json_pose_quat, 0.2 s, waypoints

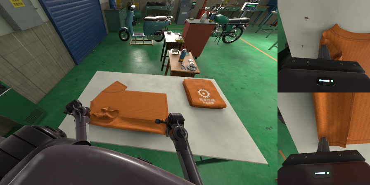R 402 -83 16, 1 0 -100, 97 24 1, 0. L 276 494 17, 0 0 -100, 97 23 0, 0. Base. Head 20 49. Camera 126 28 697, 62 23 -75, 34 -94 0
{"right": {"position": [0.402, -0.083, 0.016], "rotation": [0.003, 0.618, 0.786, 0.002], "gripper": 0.000}, "left": {"position": [0.276, 0.494, 0.017], "rotation": [0.001, 0.619, 0.785, 0.001], "gripper": 0.000}, "base": [0.000, 0.000, 0.000], "head": [0.352, 0.852]}

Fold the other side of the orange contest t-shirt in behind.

{"right": {"position": [0.381, -0.088, 0.015], "rotation": [0.002, 0.618, 0.786, -0.001]}, "left": {"position": [0.256, 0.489, 0.015], "rotation": [0.000, 0.619, 0.786, -0.001]}}
